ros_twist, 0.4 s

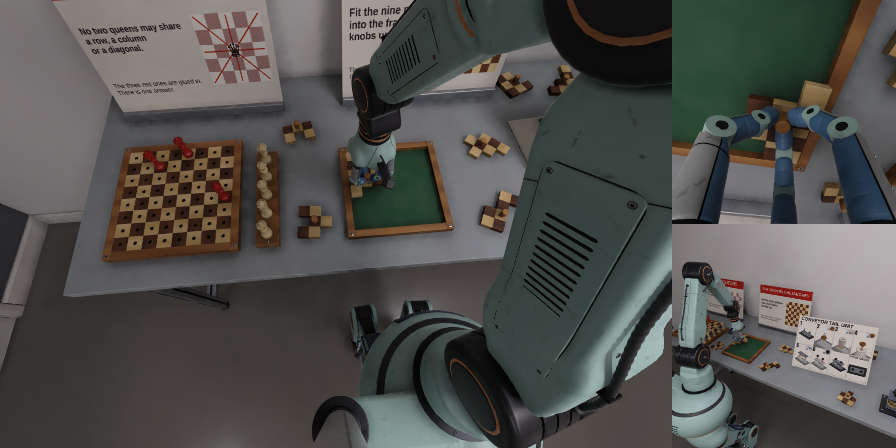R 365 105 49, 0 0 -100, 31 95 0, 9, tips 0 -14 147, 11 6 146, -10 6 146. Base. Head -5 69. Camera 30 205 627, 36 -3 -93, -9 -100 0

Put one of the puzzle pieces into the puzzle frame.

twist: {linear: {x: 0.000, y: 0.000, z: -0.008}, angular: {x: -0.02, y: 0.00, z: 0.02}}
gripper: {position: 0.000}
thumb: {thumb_x: 0.000, thumb_y: 0.000, thumb_z: 0.000}
index: {index_x: 0.000, index_y: 0.000, index_z: 0.000}
middle: {middle_x: 0.000, middle_y: 0.000, middle_z: 0.000}
cmd_vel: {linear: {x: 0.000, y: 0.000}, angular: {z: 0.000}}
head: {pan: 0.00, tilt: 0.00}
